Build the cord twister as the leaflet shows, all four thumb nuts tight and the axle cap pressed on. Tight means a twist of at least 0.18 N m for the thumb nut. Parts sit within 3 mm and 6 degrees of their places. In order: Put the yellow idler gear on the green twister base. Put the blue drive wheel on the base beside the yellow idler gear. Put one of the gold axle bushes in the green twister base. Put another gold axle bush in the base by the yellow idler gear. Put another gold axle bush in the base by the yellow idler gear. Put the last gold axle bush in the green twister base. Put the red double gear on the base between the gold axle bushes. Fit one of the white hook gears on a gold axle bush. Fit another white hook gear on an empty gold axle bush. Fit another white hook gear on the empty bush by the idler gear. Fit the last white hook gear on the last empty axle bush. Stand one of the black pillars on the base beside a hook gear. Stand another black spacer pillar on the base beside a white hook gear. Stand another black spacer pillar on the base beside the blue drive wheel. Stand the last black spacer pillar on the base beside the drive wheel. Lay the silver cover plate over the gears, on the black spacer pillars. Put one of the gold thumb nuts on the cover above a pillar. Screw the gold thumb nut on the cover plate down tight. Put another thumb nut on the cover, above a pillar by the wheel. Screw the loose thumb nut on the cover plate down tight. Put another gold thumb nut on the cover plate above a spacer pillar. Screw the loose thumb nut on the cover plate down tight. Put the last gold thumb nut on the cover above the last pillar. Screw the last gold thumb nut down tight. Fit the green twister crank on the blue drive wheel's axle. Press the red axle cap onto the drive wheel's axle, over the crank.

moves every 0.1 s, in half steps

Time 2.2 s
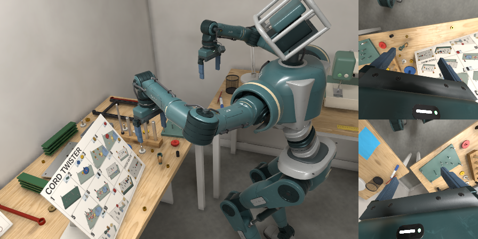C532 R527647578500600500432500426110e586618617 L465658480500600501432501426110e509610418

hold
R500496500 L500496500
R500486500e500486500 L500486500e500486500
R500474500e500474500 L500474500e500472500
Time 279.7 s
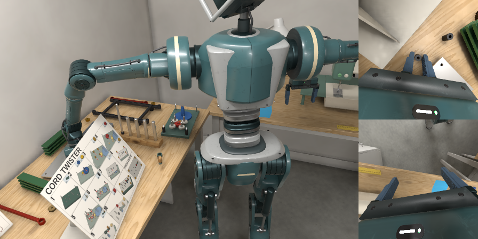C532 R628679553500600500400500497110e682598506 L387710484513593466406501466018e413595481

hold
L500500500500500500497
hold
L500500500500500500497
hold
L500500500500500500497
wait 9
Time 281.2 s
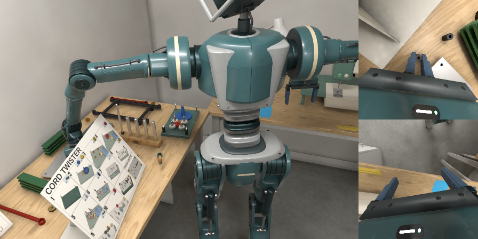C532 R628679553500600500400500497110e682598506 L387710484513593466406501466014e413595481

L499492501
L497484503
Re500502500 L494472505e502484487
L490462509
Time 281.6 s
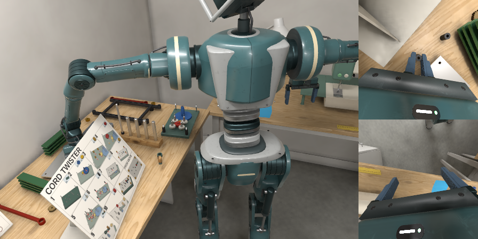C532 R628679553500600500400500497110e682598506 L386706485513593466406501466014e414593479

L488450516
L486444529503500500500
L483444546504500502500
L476448563504500502500
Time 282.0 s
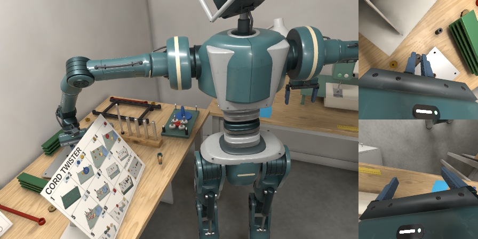C532 R628679553500600500400500497110e682598506 L383694491512594468406501466014e415589474

L474462575507500502500
L474476584508500503500
L475484585508500503500
L475484585508500503500
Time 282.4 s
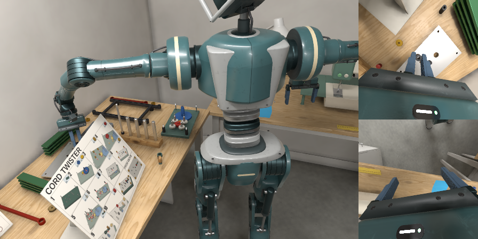C532 R628679553500600500400500497110e682598506 L377687509511596473406501466014e414592480

L479486587508500503500
L488488590508500503500
L503490589507500502500
L518494584506500503500
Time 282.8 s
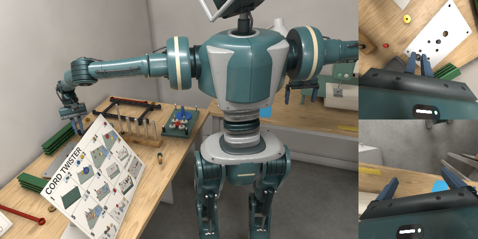C532 R628679553500600500400500497110e682598506 L375685528509597479406501466014e413596490

L529498582
L539500581
L543500577503500500500
L545500575
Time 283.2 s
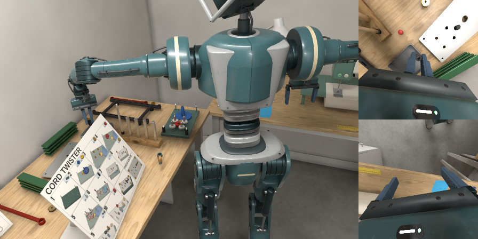C532 R628679553500600500400500497110e682598506 L383684546508598481406501466014e413599498

L545500575501500501500
L546502577503500500500
L548502576503500500500
L546500574
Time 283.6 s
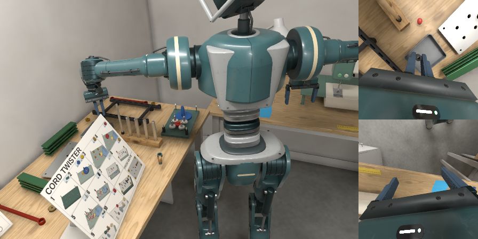C532 R628679553500600500400500497110e682598506 L393684563508598482406501466014e415603508

L548500576501500501500
L548500578504500502500e517508560
L550500579
L553500576
